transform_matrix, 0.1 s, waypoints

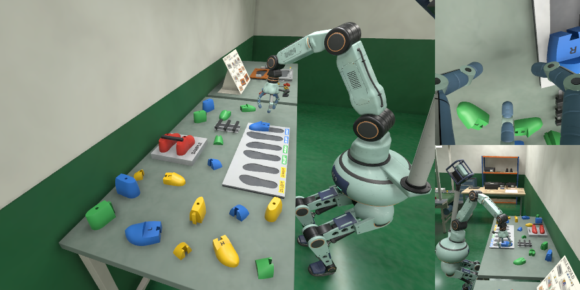R 322 -379 89, 8 4 -100, 90 44 9, 74, tips 0 -46 146, 39 22 146, -39 22 146. Base. Camera 654 814 598, -3 -84 -54, -100 4 -1
matrix: -0.437 0.896 0.078 0.322 0.899 0.435 0.044 -0.379 0.006 0.090 -0.996 0.089; gripper: 0.074; thumb: 0.000 -0.046 0.146; index: 0.039 0.022 0.146; middle: -0.039 0.022 0.146
base: 0.000 0.000 0.000

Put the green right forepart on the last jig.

matrix: -0.647 0.760 0.065 0.310 0.762 0.645 0.053 -0.415 -0.002 0.083 -0.997 0.085; gripper: 0.080; thumb: 0.000 -0.048 0.146; index: 0.041 0.024 0.146; middle: -0.042 0.024 0.146
